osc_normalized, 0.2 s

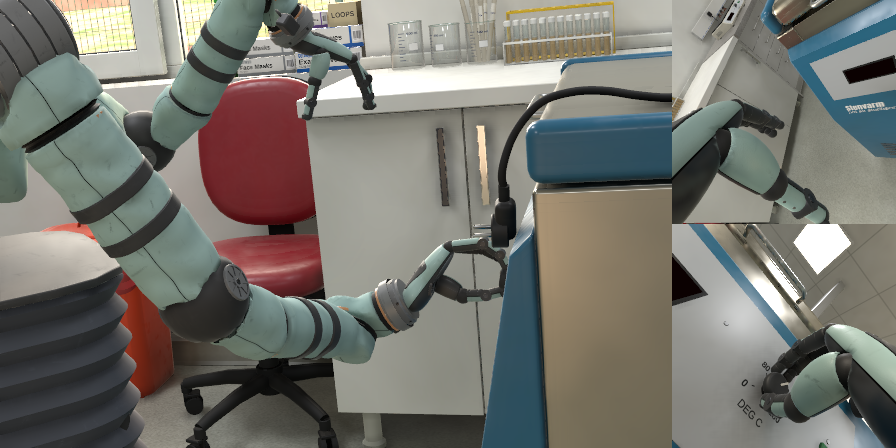R 598 -255 781, 70 -68 -19, 22 -5 97, 21, tips 12 21 104, 18 54 106, 3 55 105. L 560 32 974, 0 0 -100, -100 0 0, 81, tips 13 10 103, 18 -89 104, 3 -89 105. Camera -112 -1188 1147, 46 86 -24, 87 -49 -10

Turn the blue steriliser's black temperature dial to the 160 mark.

[0.000, 0.004, 0.002, 0.051, -0.059, -0.016, 0.86, 0.008, 0.000, 0.003, 0.000, 0.000, 0.000, 0.000, 0.000, 0.000, 0.000, 0.004, 0.000, 0.000, 0.000, 0.000, -1.00, 0.000, 0.000, 0.000, 0.000, 0.000, 0.000, 0.000, 0.000, 0.000]
